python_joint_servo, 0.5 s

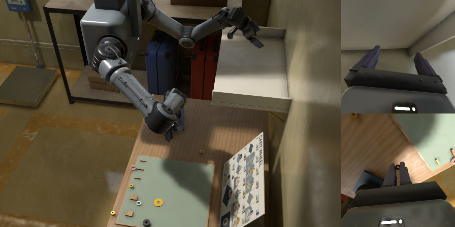R joints 70 39 -114 121 -65 -32 19, 276 -173 96, 0 0 -100, -52 -85 0, 14. L joints 46 12 -18 97 -27 -107 41, 662 243 462, 59 38 -71, -22 92 31, 94. Torso joints 618. Base. Camera 529 -1406 1459, -14 71 -69, 98 18 -2
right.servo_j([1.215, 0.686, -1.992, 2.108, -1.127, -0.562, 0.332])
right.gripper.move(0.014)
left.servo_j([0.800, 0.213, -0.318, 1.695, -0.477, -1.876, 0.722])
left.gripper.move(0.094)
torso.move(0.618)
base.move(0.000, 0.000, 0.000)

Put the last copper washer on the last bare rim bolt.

right.servo_j([1.228, 0.279, -1.981, 1.996, -1.239, -0.507, 0.680])
right.gripper.move(0.007)
left.servo_j([0.801, 0.212, -0.316, 1.696, -0.478, -1.877, 0.720])
